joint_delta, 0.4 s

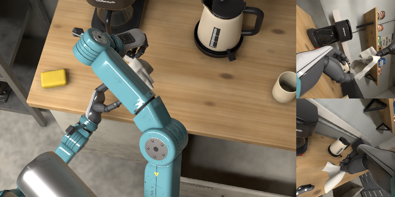R joints 149 2 -108 58 -86 106 -93, 570 -94 1244, 7 -6 -100, 71 -70 9, 0, tips 15 40 125, 23 49 125, 6 49 126. L joints 21 -1 -33 114 -8 -9 121, 517 -48 1064, 24 -83 50, -96 -27 0, 40, tips 15 -19 124, 24 -75 126, 6 -74 126. Torso joints 227. Camera -5 -269 2344, 37 9 -92, 19 -98 -2

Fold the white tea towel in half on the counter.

Rt503523490i497490496m499489494 Lt500500500i500500500m500500500
